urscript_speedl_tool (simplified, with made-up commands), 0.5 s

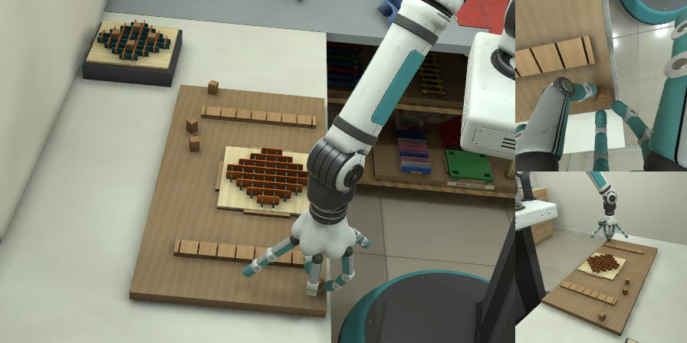R 177 1010 974, 0 100 0, 38 0 -93, 33, tips 0 -24 146, 113 -37 129, 15 20 146, -14 20 146, -113 -37 129. Camera 1068, 5 63 78, 100 -7 0

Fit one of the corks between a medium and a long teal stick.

speedl(in_tool([0.001, 0.000, 0.012, 0.00, 0.00, 0.00]), a=5)
rq_move(208)
set_thumb([0.000, 0.006, 0.000])
set_index([0.000, 0.000, 0.000])
set_middle([-0.004, -0.004, 0.000])
set_ring([0.004, -0.004, 0.000])
set_little([0.000, 0.000, 0.000])
